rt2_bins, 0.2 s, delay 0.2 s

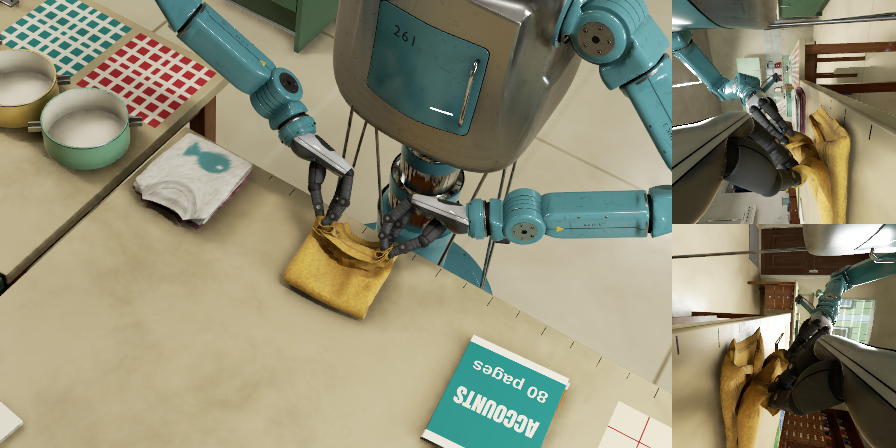R 347 -32 853, 67 37 -65, -34 92 18, 0, tips 14 39 125, 23 50 125, 4 50 127. L 335 86 856, 72 -36 -59, 22 93 -30, 0, tips 16 -36 125, 21 -50 126, 8 -51 126. Base. Camera 1328 477 2166, -57 -29 -77, -54 84 9

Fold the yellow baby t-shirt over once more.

0 127 128 125 129 127 127 255 128 128 128 128 128 128 128 128 128 126 128 125 128 127 128 254 128 128 128 128 128 128 128 128 128 128 128 128
